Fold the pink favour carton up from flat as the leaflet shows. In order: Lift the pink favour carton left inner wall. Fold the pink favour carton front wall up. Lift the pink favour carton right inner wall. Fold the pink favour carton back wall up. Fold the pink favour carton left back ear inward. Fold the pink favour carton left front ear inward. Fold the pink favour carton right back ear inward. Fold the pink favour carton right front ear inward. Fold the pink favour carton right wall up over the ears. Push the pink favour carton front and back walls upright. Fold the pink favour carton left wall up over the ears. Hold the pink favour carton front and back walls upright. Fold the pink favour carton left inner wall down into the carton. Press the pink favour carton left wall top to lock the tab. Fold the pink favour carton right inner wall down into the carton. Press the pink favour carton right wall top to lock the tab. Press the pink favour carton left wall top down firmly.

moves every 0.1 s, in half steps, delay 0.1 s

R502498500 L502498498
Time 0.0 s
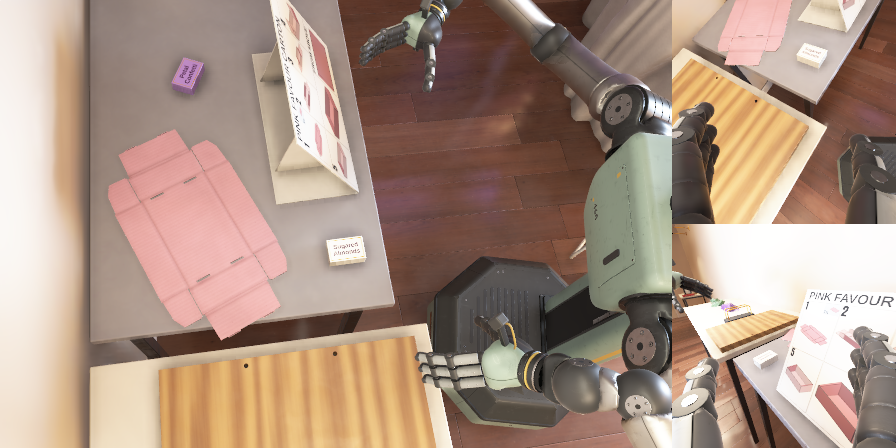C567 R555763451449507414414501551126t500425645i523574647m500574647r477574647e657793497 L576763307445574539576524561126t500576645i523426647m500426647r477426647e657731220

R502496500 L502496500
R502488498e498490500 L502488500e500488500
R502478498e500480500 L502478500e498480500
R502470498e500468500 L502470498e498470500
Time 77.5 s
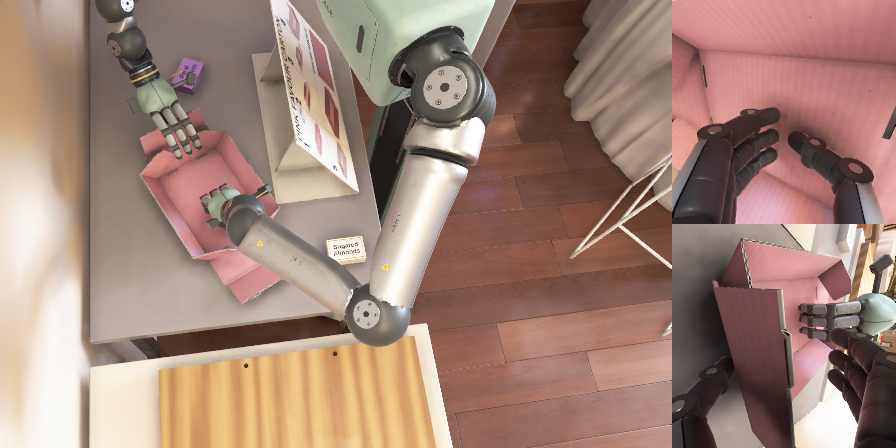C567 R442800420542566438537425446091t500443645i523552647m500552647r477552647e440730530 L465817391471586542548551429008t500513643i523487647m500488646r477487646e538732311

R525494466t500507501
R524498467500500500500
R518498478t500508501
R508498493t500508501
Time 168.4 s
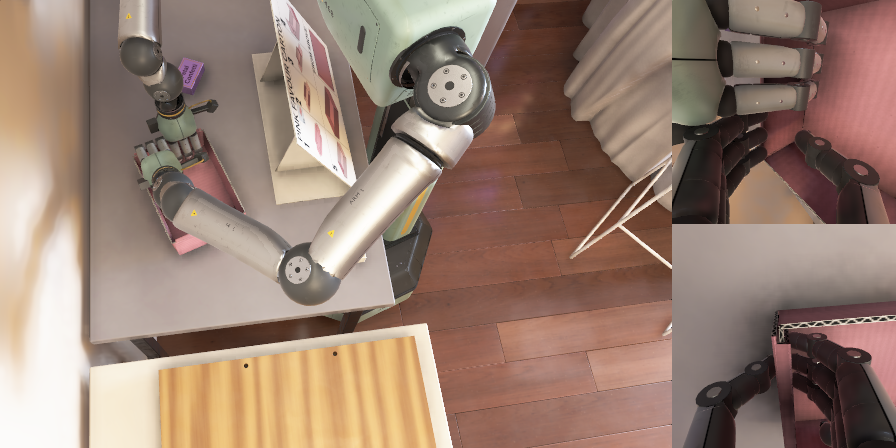C567 R440817429503600494546493411007t500487643i523512645m500512645r477512646e428722501 L429808415467568565530573439026t500520645i523476648m500476648r477476648e512733327

R507490495t500500499r500501499 L507534495i500514497m500513497r500512497
Rt500501499i500502500m500501500r500501500 L508536493i500515497m500514497r500513497
Rt500500499i500504500m500503500r500503500 L508538493i500516496m500515497r500514497
Rt500496500i500506501m500507501r500507501 Li500517496m500516496r500515496
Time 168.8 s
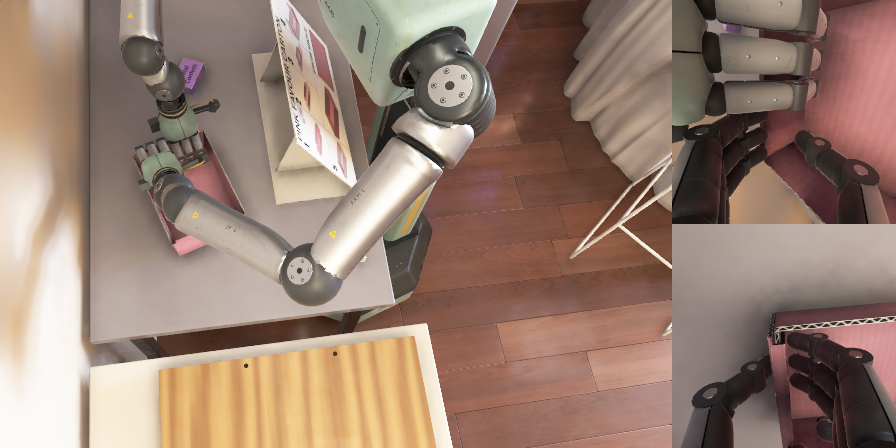C567 R440816429503600494546493411012t500484644i523514645m500513645r477513645e427721501 L429808414466567566530574440026t500520645i523476648m500476648r477476648e512733327

R499498497t500494500i500506501m500507501r500507501 Li500518495m500517496r500516496
Rt500493501i500505501m500506501r500506501 Li500519495m500518495r500517495
Rt500494501i500504501 Li500520494m500519495r500518495
Rt500497501 Li500521494m500519495
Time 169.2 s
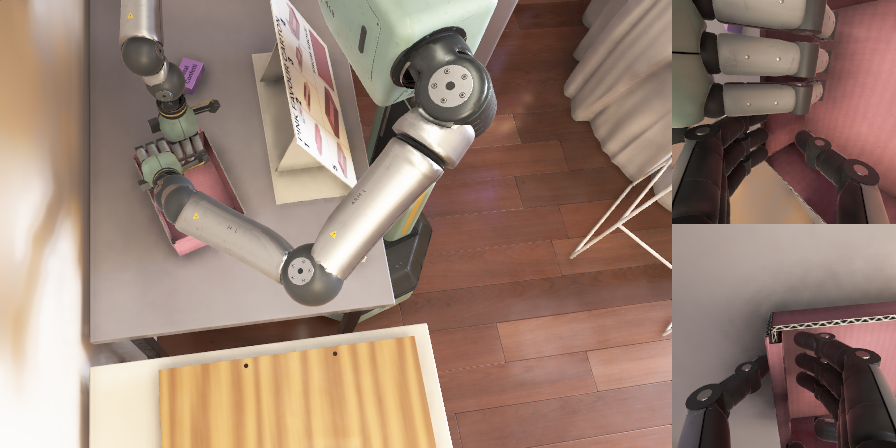C567 R441816428503600494546493411025t500477644i523520646m500520646r477520646e427721500 L429808415466567566529574440024t500520645i523478647m500478647r477478648e512733327

Rt500499501 Li500521494m500519494r500518494
Rr500501500 Lm500519494r500518494
Li500521493m500519494r500518494
R497500501 Lm500519494
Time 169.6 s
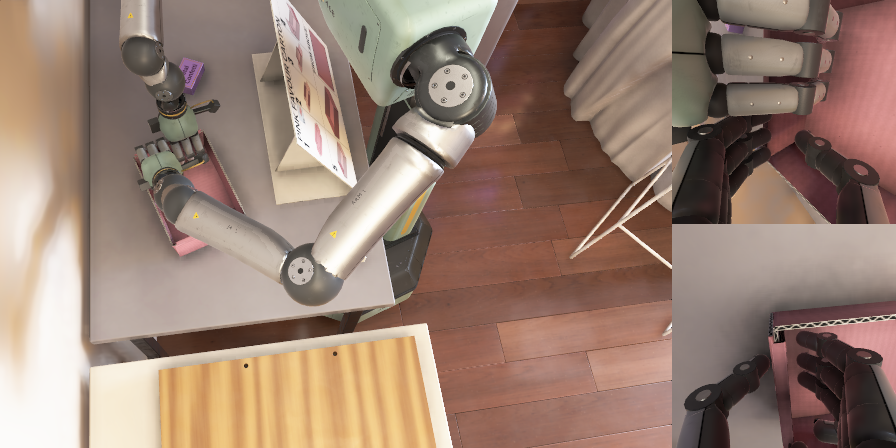C567 R440816428503600494546493411025t500477645i523521646m500520646r477520646e427721500 L429807415466567566529575440022t500520645i523480647m500480647r477481647e512733327

R496502503 Li500521493
Lr500517494
R497500501 Lm500519494
hold
hold
